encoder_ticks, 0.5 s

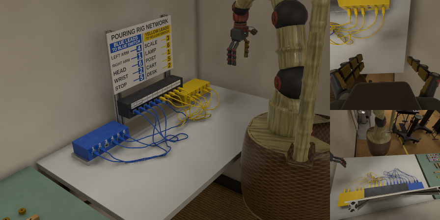R joints 58 22 18 84 0 55 -43, 361 -539 252, 0 0 -100, -27 -96 1, 132. Torso joints 252. Base. Camera -66 1212 864, 40 -80 -44, -90 -42 -6
2713,2301,2258,3000,2045,2676,1562,132,252,0,0,2048

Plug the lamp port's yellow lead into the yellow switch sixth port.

done
